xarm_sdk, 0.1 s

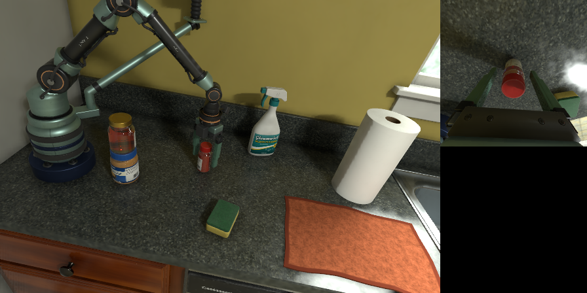R 229 374 53, 0 0 -100, 98 22 0, 74. Camera 764 -53 583, -61 55 -57, 60 79 13
arm.set_servo_cartesian([229.0, 373.6, 53.3, -179.8, 0.2, 102.6])
arm.set_gripper_position(791)

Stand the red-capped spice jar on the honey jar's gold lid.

arm.set_servo_cartesian([228.3, 374.2, 53.3, -179.7, 0.2, 102.6])
arm.set_gripper_position(738)
